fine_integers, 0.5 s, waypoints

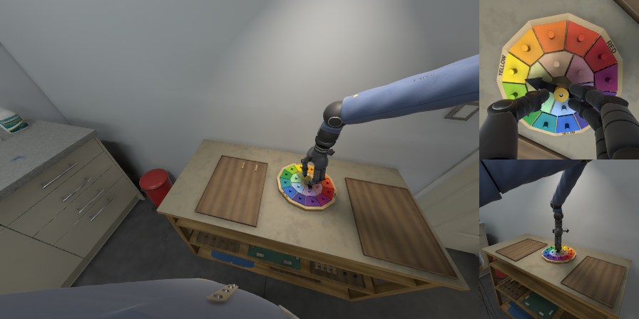R 741 -120 80, -1 0 -100, -81 -59 1, 34, tips 0 -29 176, 15 28 178, -15 28 178. Base. Camera 134 24 713, 66 25 -70, 35 -94 0
74108,-11968,7964,27956,-14243,-60,3440,0,-2919,17621,1517,2774,17760,-1517,2769,17818,0,0,0

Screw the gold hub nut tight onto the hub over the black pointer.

73786,-11882,8086,31424,1320,-29,3409,0,-2842,17615,1517,2826,17762,-1517,2758,17823,-1,-4,0
